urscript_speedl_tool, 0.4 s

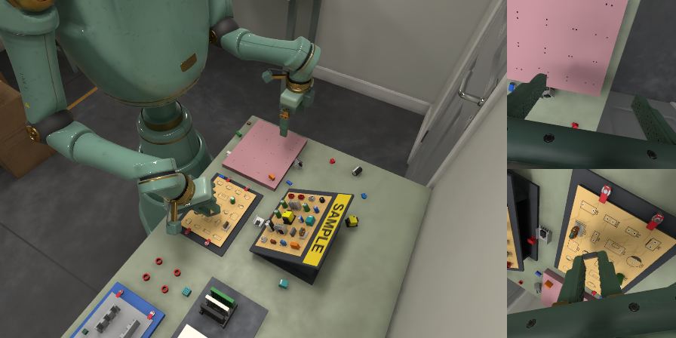R -94 727 443, 42 89 17, -90 44 -7, 17. L 124 688 726, 0 100 0, 51 0 86, 110. Base. Camera 1585, 1 79 62, 100 -1 0

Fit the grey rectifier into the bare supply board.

speedl(in_tool([0.003, -0.001, 0.003, -0.10, 0.26, -0.59]), a=5) # right
rq_move(221) # right
speedl(in_tool([0.000, 0.000, 0.000, 0.00, 0.00, 0.00]), a=5) # left
rq_move(0) # left
set_base([0.000, 0.000, 0.000])
